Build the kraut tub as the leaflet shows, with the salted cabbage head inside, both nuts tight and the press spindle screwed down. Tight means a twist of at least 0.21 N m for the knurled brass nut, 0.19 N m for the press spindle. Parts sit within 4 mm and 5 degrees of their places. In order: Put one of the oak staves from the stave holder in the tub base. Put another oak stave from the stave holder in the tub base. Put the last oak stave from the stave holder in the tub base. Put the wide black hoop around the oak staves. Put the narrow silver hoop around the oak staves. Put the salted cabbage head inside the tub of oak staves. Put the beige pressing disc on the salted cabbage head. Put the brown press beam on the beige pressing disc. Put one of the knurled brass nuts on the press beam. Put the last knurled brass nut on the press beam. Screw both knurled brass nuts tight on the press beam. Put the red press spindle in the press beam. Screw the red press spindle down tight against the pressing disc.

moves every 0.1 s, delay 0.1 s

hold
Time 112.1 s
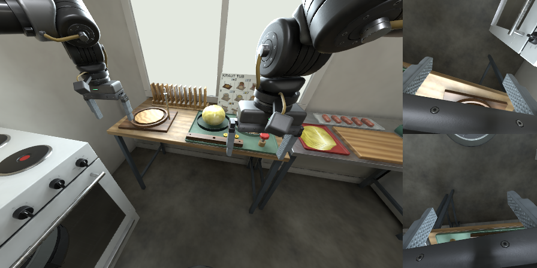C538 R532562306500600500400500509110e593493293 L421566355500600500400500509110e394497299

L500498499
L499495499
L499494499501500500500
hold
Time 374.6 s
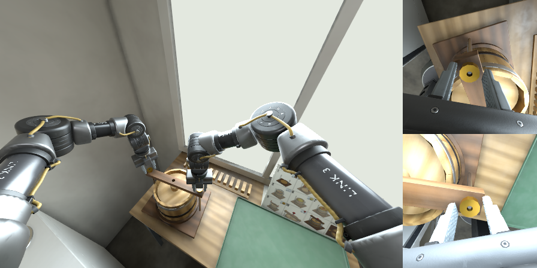C538 R498654335501600500599500511040e547551320 L430654364500600500572500569040e392561323

R500500500500440500500e501500500 L501500500500440500500e501498500
R501500500500440500500e500499500 L500500500500440500500
R500500500500439500500e499498500 L501499500500440500500e501500502
R500500499500440500500e500501500 L500500499499440500500
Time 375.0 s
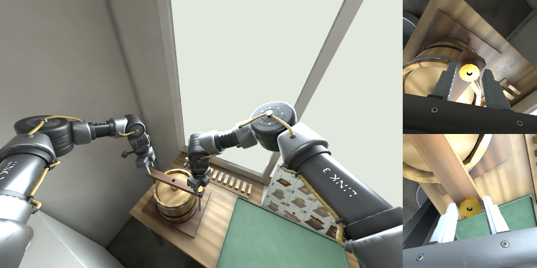C538 R498655335500600500553500585040e547550320 L430654363500600500491500600040e392561323

R500499499500440500500e501500500 L500499500500440500500e501499501
R501500500500440500500e500499500 L500500500500440500500e500498500
R501500500500439500500e500500500 L501500500500440500500e501498501
R500500500500439500500e501501500 L500500499500439500500e500501500
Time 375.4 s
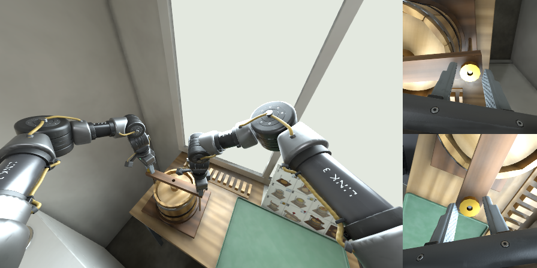C538 R498655335500600500468500595040e547550320 L430654363500600500417500556040e392561323

R500500500500439500500 L500500500500439500500
R500500500500443500460e494490498 L500500500500443500460
R499499499500465500500 L500500500500465500500
R500499500500487500500 L500500499500487500500
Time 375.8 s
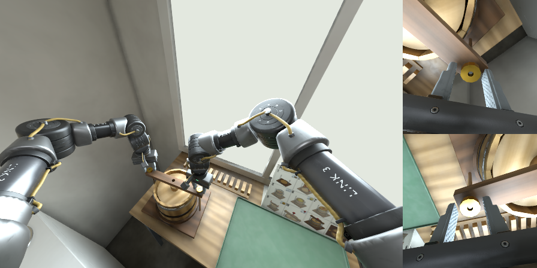C538 R498655335500600500408500540040e546548319 L430654363500600500403500476040e392563322

hold
L501499500500500500500
hold
R501500500500504500500 L501499500500504499500
R501500500500525500500 L501499500500525500500
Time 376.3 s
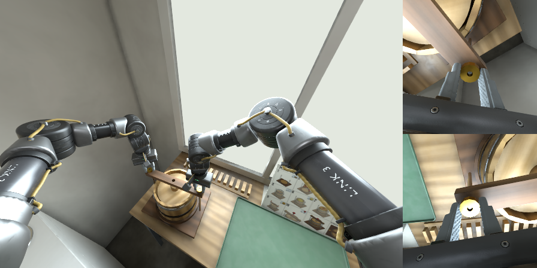C538 R498654335500600500406500535028e545547319 L430654363500600500404500472028e392564322

R500500500500548500500 L501499500500547500500e503490503
R501500500500558500500 L501500500500558500500
R501500500500559500500 L501500500500560500500
R501500500500560500500 L500500500500560500500e503489503
